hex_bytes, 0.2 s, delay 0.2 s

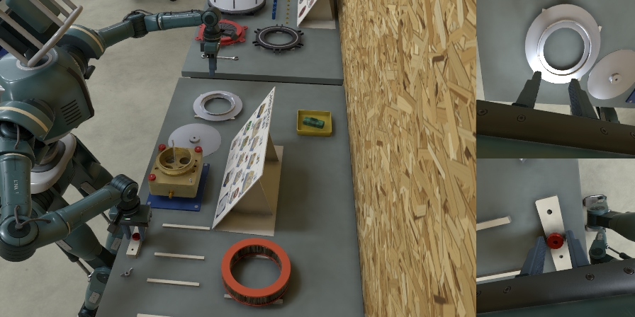R -322 1164 906, 0 100 1, -99 -1 11, 33. L -111 1047 1624, -2 98 -17, -10 -18 -98, 43. Base. Camera 2019, -1 68 73, 100 1 0

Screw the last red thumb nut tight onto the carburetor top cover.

801800805800800800FCD8008008008008008009B0800800800
